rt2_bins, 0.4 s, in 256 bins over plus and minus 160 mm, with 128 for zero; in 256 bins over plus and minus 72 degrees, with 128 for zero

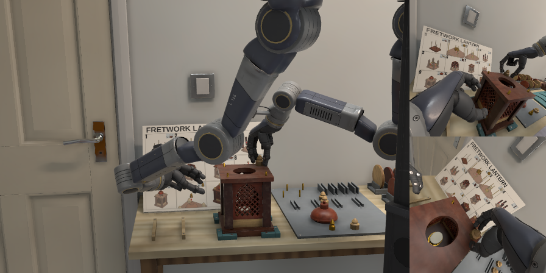R 485 -44 185, 0 0 -100, 100 -8 0, 34, tips 15 22 124, 24 71 125, 6 71 125, -10 42 59, -22 41 53. L 501 165 144, -35 -80 -49, -84 51 -22, 51, tips 15 -14 125, 24 -80 126, 6 -80 126, -10 -40 66, -21 -39 59. Base. Camera -661 887 581, 82 -53 -21, -54 -84 -3

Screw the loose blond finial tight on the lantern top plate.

0 128 128 128 128 128 209 163 128 128 128 128 128 128 128 128 128 128 128 130 128 128 131 128 128 128 128 128 128 119 128 128 128 128 128 128 128 128 128 128 128 128 128 128 128 128 128 128
